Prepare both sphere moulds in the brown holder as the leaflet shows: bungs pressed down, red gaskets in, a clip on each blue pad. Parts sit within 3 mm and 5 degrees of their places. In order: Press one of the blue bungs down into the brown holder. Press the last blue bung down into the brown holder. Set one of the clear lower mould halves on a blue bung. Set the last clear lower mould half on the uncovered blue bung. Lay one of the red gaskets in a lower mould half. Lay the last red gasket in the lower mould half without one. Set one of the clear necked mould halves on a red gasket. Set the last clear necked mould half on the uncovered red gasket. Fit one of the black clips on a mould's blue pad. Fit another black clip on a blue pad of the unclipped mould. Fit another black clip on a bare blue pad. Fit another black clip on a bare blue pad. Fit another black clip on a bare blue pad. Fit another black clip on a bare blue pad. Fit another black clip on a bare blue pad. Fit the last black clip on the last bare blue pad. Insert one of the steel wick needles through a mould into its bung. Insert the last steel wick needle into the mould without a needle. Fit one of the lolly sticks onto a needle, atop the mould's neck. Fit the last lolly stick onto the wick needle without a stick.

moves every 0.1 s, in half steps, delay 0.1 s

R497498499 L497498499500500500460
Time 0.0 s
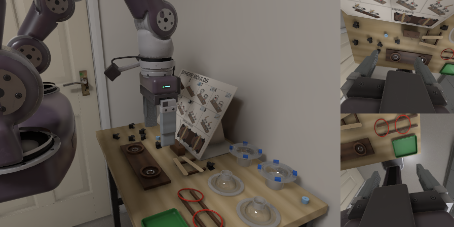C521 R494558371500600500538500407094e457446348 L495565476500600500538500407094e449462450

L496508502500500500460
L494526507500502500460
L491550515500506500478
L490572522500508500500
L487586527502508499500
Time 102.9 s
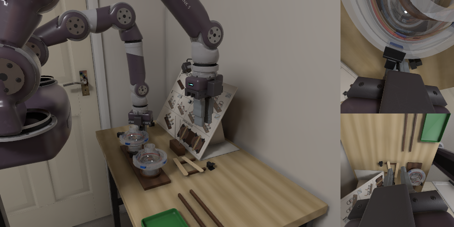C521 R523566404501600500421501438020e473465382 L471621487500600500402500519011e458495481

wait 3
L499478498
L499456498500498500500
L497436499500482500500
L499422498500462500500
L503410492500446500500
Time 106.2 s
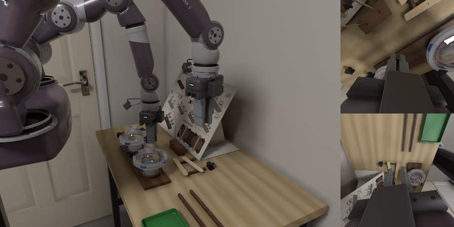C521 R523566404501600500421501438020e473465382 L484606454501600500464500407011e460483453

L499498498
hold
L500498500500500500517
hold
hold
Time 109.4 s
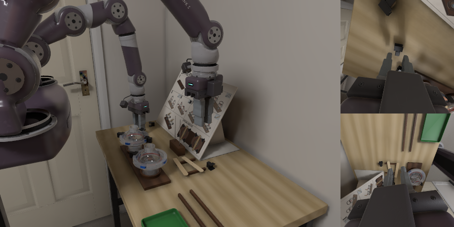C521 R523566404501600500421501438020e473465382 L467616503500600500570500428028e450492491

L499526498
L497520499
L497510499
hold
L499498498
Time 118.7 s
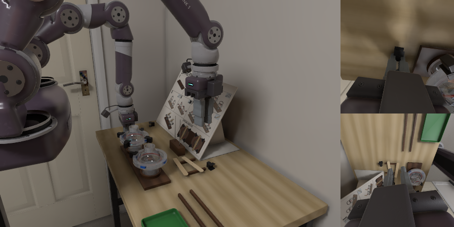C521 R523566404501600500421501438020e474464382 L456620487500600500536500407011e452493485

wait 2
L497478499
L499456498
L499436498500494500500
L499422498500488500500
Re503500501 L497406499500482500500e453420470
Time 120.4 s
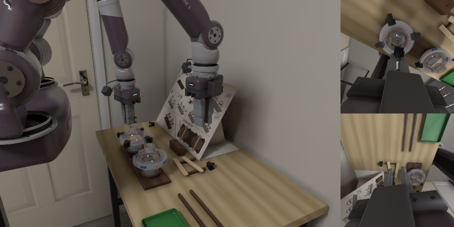C521 R523566404501600500421501438020e474464382 L464587450500600502572501430011e441464448

L521502394497480499500
L523502395497482499500
L522504393497480499500
L522504393497480499500
L522504393497480499500
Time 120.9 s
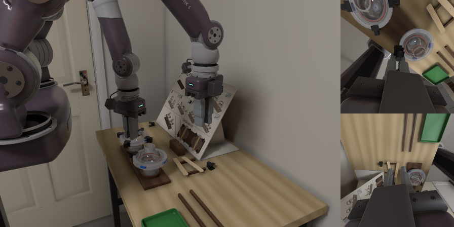C521 R523566404501600500421501438020e474464382 L471588422500600502583501445011e442467430

L521510396496480500500
L519524401497478499500
L513552427497478499500
L507576460497480499500
L502570484497486499500
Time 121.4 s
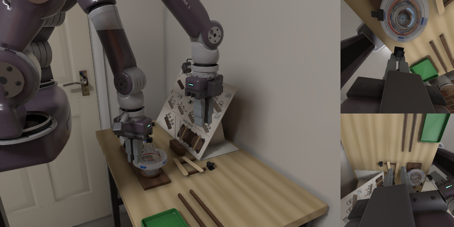C521 R523566404501600500421501438020e474464382 L475598401499600501592501461011e447479416

L498552496
L498526501499498498500
hold
hold
hold
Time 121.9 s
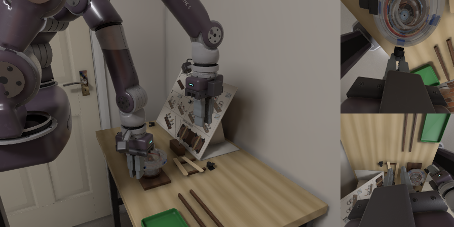C521 R523566404501600500421501438020e474464382 L476605400500600501593500464011e450485414

hold
hold
hold
L497500503
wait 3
L501498508
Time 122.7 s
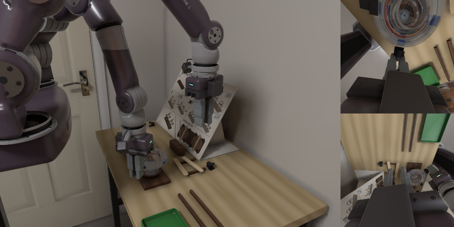C521 R523566404501600500421501438020e474464382 L476605401500600501593500464011e450485414

L505498517500498500500
L505500522
L503500518
L502500516
L503500512
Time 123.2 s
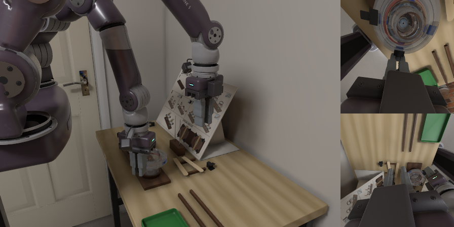C521 R523566404501600500421501438020e474464382 L477606405500600500594501465011e451485417

L502502510
hold
hold
L500502504
L498502501
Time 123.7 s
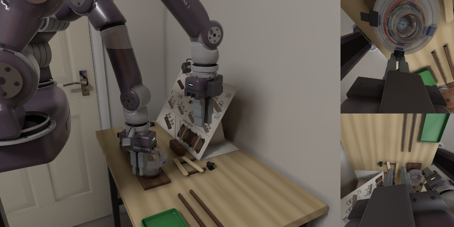C521 R523566403501600500421501438020e474465382 L477605405499600500594501465011e452485418

hold
L499500503499500498517
hold
hold
hold
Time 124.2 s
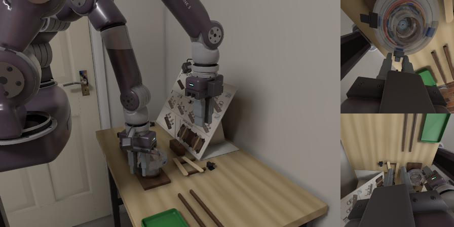C521 R523566404501600500421501438020e474464382 L478606405500600500594500465028e451485418

hold
hold
hold
L497474497
L497448497500504500500
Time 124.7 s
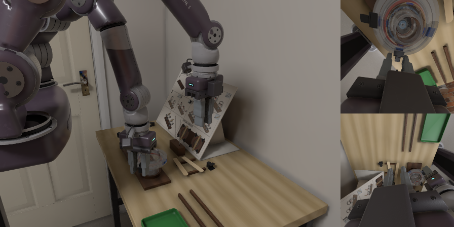C521 R523566404501600500421501438020e474464382 L477604405500600500594500465028e451483418

L497430508500514500500
L498428527500526500500
L503440559501536502500
R499500503500500500508 L507458588501540502500
R504512514501500502500 L508474603500538500500
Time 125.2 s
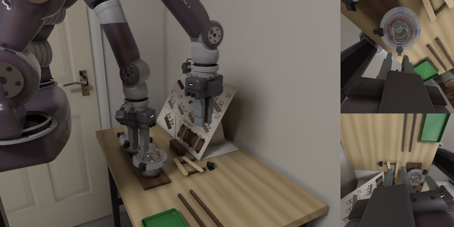C521 R523566404500600500421501438028e474465382 L478588416500600500582500443028e445471428

R508528525 L506482608502538499500
R515550541503500503500 L505484611503538501500
R521566554506500504500 L505484611503536501500
R525572559508500503500 L506486608502536499500
R525574561508500503500 L506486608502536499500
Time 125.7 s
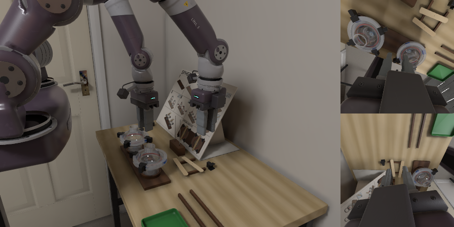C521 R528580415497600504421499438028e483477389 L480584444500600499558499419028e445467446

R524574562508500503500 L505486611502536499500
R521572561508500503500 L507486610503536501500
R514570555508500503500 L507486610503536501500
R507564549507500501500 L506486608502536499500
R501560543504500500500 L505486606502536499500
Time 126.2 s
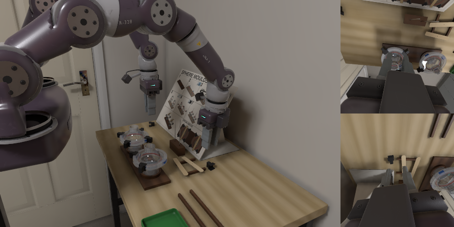C521 R533598429492599508421499439028e490495396 L482581470500600499532499405028e444466459

R498556538504500500500 L507486599503534501500
R496546526 L505490578504526500500
R496534512 L502492551504518498500
R497518503 L500494526
hold
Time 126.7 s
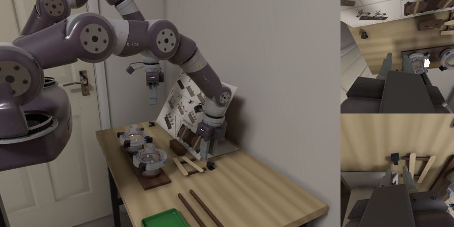C521 R533611436491599510421499438028e492510401 L484579491500600500508500400028e442468471

hold
hold
hold
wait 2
L498498496
hold
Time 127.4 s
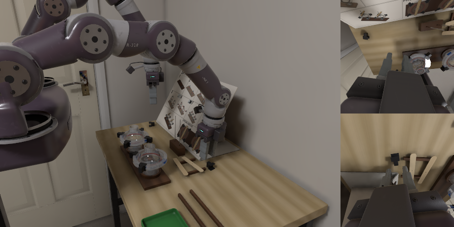C521 R533611436492599511421500438028e492510402 L484578491500600500508500400028e442468472

hold
hold
R500510500500504500492
R503524501501508502500
R503530501503508501500
R502528499
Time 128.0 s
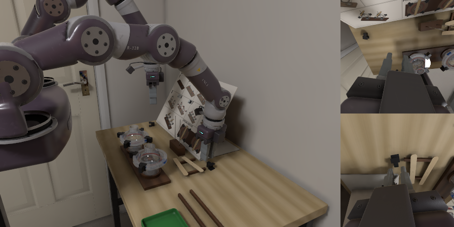C521 R533615437491599511419499441020e493515402 L484578491500600500508500400028e442468471

R499524498
R497520499
R497512499
hold
hold
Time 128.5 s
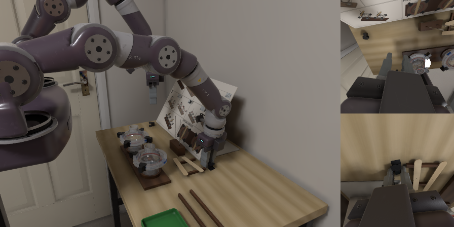C521 R534620437492599512418500442020e493519402 L484578491500600500508500400028e442468471

R497498499500500500480
hold
hold
hold
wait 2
R498488496
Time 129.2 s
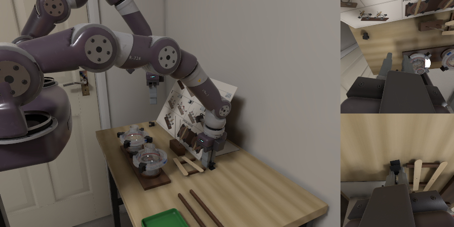C521 R534620437492599512418500442011e493519402 L484578491500600500508500400028e442468471

R500476496
R501464491
R501454482
R500444474
R495440472498502501500
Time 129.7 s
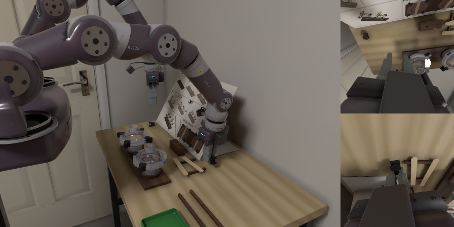C521 R534611434492599512418501442011e493509399 L484579491500600500508500400028e442468471

R476450495498520501500
R457466527498542501500
R434484549500556500500
R416496559500560500500
R403504549501562502500
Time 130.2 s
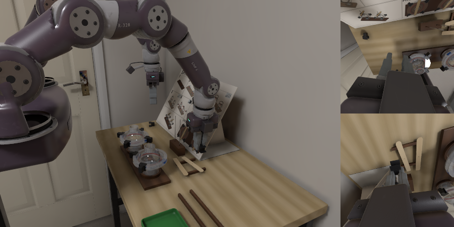C521 R521603441497599513403501477011e484496404 L484579491500600500508500400028e442468471

R398504532501564502500
R399504512500562500500
R402504500500556500500
R422502496501544502500
R446502495501532502500
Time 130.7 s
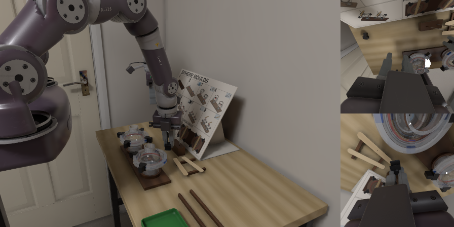C521 R498605445504599513403501525011e473489410 L484578491500600500508500400028e442468471

R472502496
R491498499500504500500
R499498498
R499498498
R498498496
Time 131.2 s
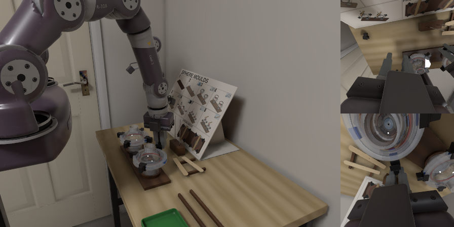C521 R493605445505599513406500535011e469487412 L484579491500600500508500400028e442468471

R495498489
R492498482
R492498480
R492500482
R493500483
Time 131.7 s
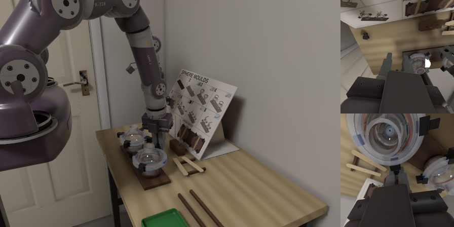C521 R491605442505599513406500535011e469485411 L484578491500600500508500400028e442468471

R491502484
hold
hold
hold
hold
R498500496
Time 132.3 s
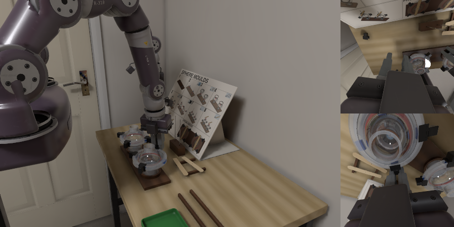C521 R491605441506599514406500535011e468485410 L484579491500600500508500400028e442468471

R499498498
R500498500
R499498498500500500517
hold
hold
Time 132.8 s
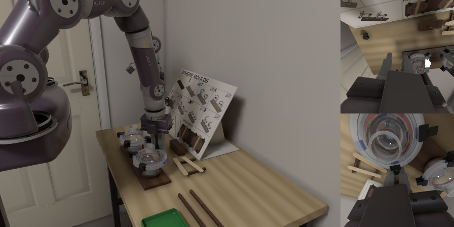C521 R491605441505599513407500536027e469485410 L484578491500600500508500400028e442468471

hold
hold
hold
R498484501
R499470503498500501500
R499458503487500505500
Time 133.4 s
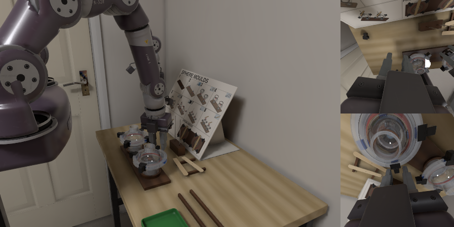C521 R491603441505599513406500535028e468484410 L484579491500600500508500400028e442468471

R497448499478496509504
R499436492481480506500
R499430481490462502500
R497444458494446502500
R497466432496438502500 L497498499
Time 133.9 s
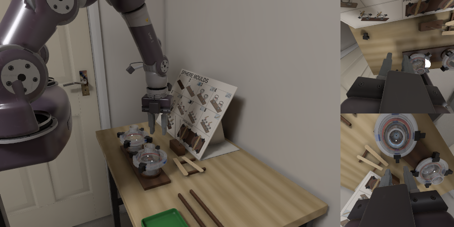C521 R491588439501600501401500517032e465475408 L484579491500600500508500400028e442468471

R498494412498440501500 L498508512
R498514401498442501500 L498520527
R499526394498444501500 L499536548
R499528394498444501500 L499548565
R499528394499444498500 L497556577
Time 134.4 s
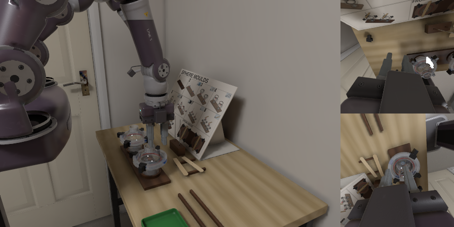C521 R491590412499600500409500458032e469469394 L484586501500600500508500400028e445475479

R497526395499444498500 L496558580
R495526396498446501500 L495558576
R495528394498446501500 L495558576502500499500
R497528395497446499500 L497556571
R498526401497448499500 L498552562
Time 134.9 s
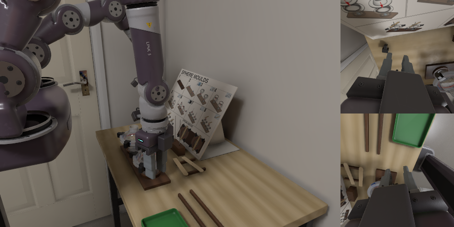C521 R490598385500600500441500419032e477472380 L484602521500600499508499400028e447492493

R497520421500458500500 L498544542
R499512446500472500500 L498532522
R502504473 L498516510
R501498491497496499500
hold
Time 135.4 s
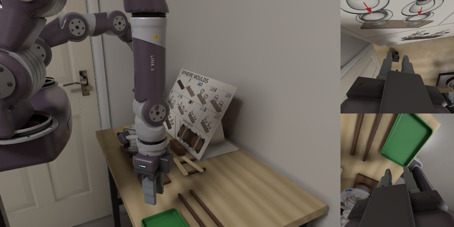C521 R490602372500600500460500408032e481475371 L483609527500600500508500400028e448500497

R499498498500500500500
hold
hold
L499508498500498500500
R497498499 L497520499500496500500
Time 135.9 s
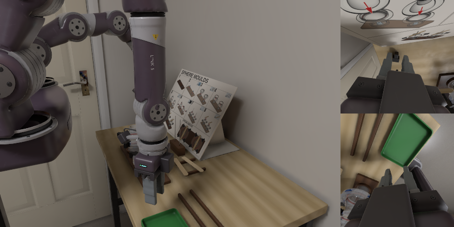C521 R490601372500600500460500408032e481475370 L484610528500600500508500400028e448500497

L497528499
L499530498
L499528498
L499522498
L499510498
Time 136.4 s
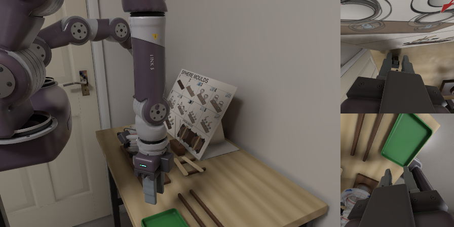C521 R490601372500600500460500408032e481475371 L484618528500600500510500400028e449507498

hold
L497498499
hold
L497498499500500500472
L499498498
hold
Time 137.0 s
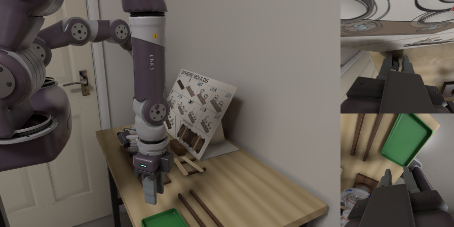C521 R490601372500600500460500408032e481475371 L483618527500600500510500400012e449508498

hold
hold
hold
L497478499
L498460496
L503452471500504500500
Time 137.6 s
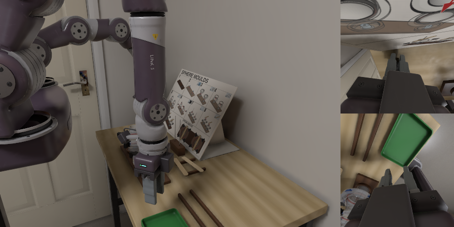C521 R490601372500600500460500408032e481475371 L484616527500600500510500400011e449506498

L509456440500508500500
L515464416500510500500
L517472402498510501500
L520476392498510501500
L520476392498512501500
